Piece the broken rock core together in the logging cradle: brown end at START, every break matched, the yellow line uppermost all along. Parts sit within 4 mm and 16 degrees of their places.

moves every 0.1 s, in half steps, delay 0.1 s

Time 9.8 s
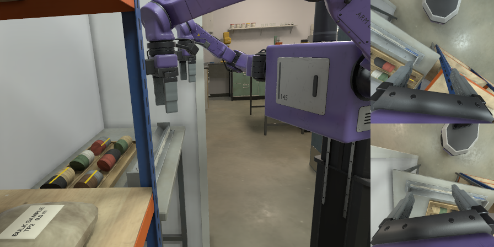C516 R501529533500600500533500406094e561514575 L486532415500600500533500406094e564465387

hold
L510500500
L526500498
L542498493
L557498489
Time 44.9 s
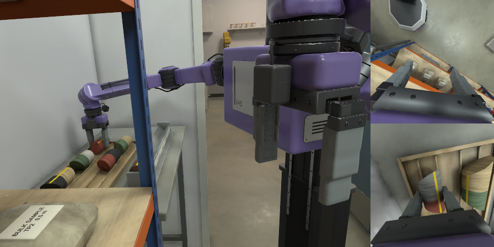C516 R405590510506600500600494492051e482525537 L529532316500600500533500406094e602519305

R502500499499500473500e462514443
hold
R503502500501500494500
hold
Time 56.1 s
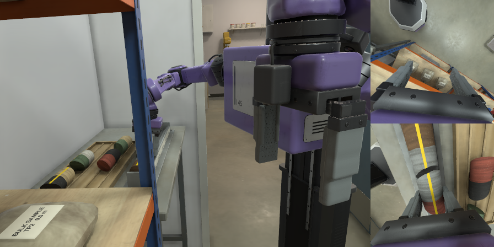C516 R461584466488599500401488506051e492525546 L529532316500600500533500406094e602518305

R500508493
R498506494
R499504496
R499502496
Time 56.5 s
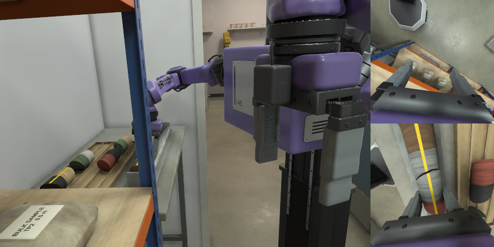C516 R461585465488599501401488506051e490526545 L529532316500600500533500406094e602518305

R500502497
R500498500
R502496499
hold
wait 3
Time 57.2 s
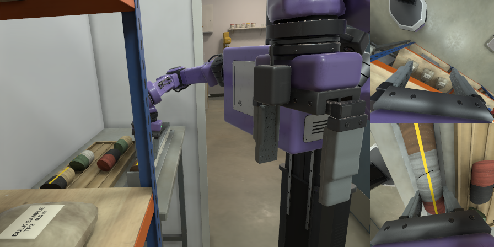C516 R461585465488599500401488506051e490526545 L529532316500600500533500406094e602518305

hold
R500498500
R500498500500500500509
hold
R502500499500500500515
R502500499500500500503
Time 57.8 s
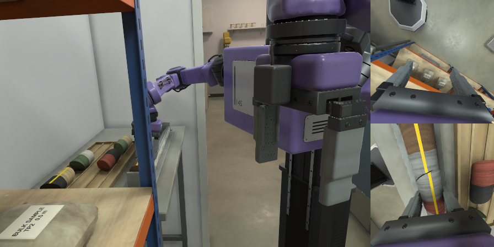C516 R461585465488599500401488506064e490526545 L529532316500600500533500406094e602518305

hold
hold
R500502500500500500506
hold
R501500502
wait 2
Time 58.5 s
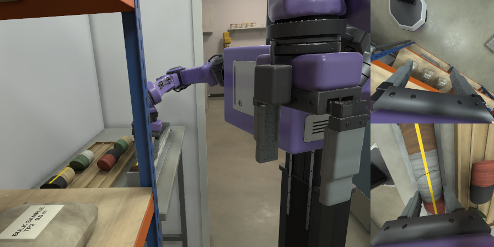C516 R461586465488599501401488506054e490526545 L529532316500600500533500406094e602518305

R500500500
hold
hold
R500490500
R500476500502500499500
